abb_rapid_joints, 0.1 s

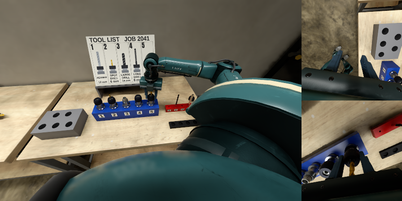R joints 60 67 -61 111 -100 94 90, 413 -326 938, 0 0 -100, -75 -66 0, 40. L joints 90 49 -77 93 -89 103 -97, 493 266 1052, 0 0 -100, 64 -77 0, 50. Torso joints 412. Base. Head -40 46. Camera 91 -52 1341, 53 -45 -72, -64 -76 0
T_ROB_R: MoveAbsJ [59.7,67.0,-61.4,111.1,-100.5,94.2,89.7], vmax, fine, tool0;
T_ROB_R: g_MoveTo 40.1;
T_ROB_L: MoveAbsJ [90.1,49.4,-77.0,92.7,-89.4,103.1,-96.7], vmax, fine, tool0;
T_ROB_L: g_MoveTo 49.9;
Set_torso [412.2];
Set_base [0.0,0.0,0.0];
Set_head [-40.1,45.7];

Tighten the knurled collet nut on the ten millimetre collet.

T_ROB_R: MoveAbsJ [59.4,67.2,-61.0,111.2,-100.5,94.3,95.7], vmax, fine, tool0;
T_ROB_R: g_MoveTo 0.5;
T_ROB_L: MoveAbsJ [90.1,49.4,-77.0,92.7,-89.4,103.1,-96.6], vmax, fine, tool0;
